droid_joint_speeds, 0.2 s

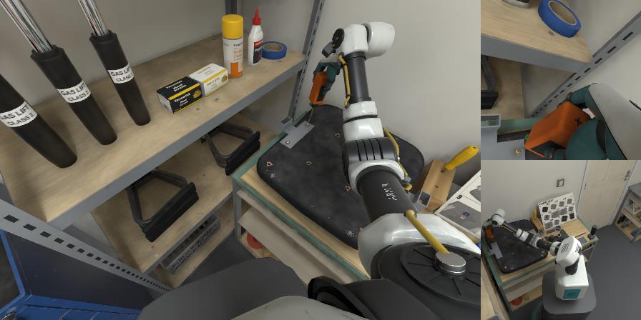R joints 52 38 69 33 -85 -5, 592 -526 278, 4 3 -100, 99 -14 3, 36, tips 15 19 124, 24 70 125, 6 71 126, -10 43 55, -22 42 51. Torso joints 381. Base. Head -20 50. Camera 73 -31 677, 59 -22 -78, -34 -94 0

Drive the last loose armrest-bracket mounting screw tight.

[0.01, 0.01, -0.02, 0.00, 0.01, -0.01, 0.78, 0.000, 0.000, 0.000, 0.000, 0.000, 0.000, 0.000, 0.000, 0.000, 0.000, 0.000, 0.000, 0.000, 0.000, 0.000, 0.000, 0.000, 0.000, 0.00, 0.00, 0.00]
